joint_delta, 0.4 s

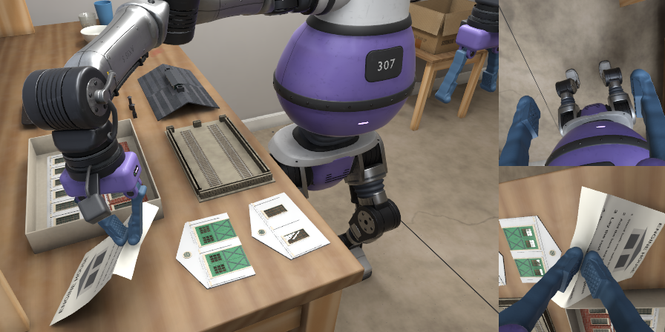R joints 102 62 -116 33 -67 87 -7, 494 -701 128, 6 11 -99, -41 -91 -12, 1. L joints 96 5 -82 86 95 -99 82, 443 -42 197, 0 0 -100, 0 -100 0, 100. Torso joints 241. Camera 930 -698 533, -75 31 -59, 39 92 -1

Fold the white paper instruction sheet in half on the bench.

R568592541579522449838499
